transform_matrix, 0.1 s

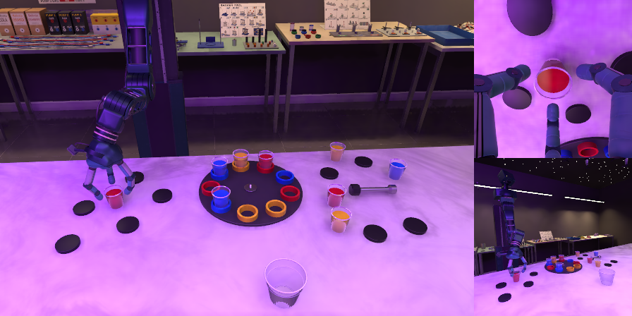R 544 -89 63, 0 0 -100, -68 73 0, 67, tips 0 -41 152, 37 21 152, -36 21 152. Base. Camera 1371 156 671, -83 11 -54, 13 99 0
matrix: -0.731 -0.682 0.002 0.544 -0.682 0.731 0.001 -0.089 -0.002 -0.001 -1.000 0.063; gripper: 0.067; thumb: 0.000 -0.041 0.152; index: 0.037 0.021 0.152; middle: -0.036 0.021 0.152
base: 0.000 0.000 0.000

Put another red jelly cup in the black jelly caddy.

matrix: -0.731 -0.682 0.004 0.544 -0.682 0.731 0.000 -0.089 -0.003 -0.002 -1.000 0.050; gripper: 0.059; thumb: 0.000 -0.037 0.152; index: 0.033 0.019 0.152; middle: -0.032 0.019 0.152
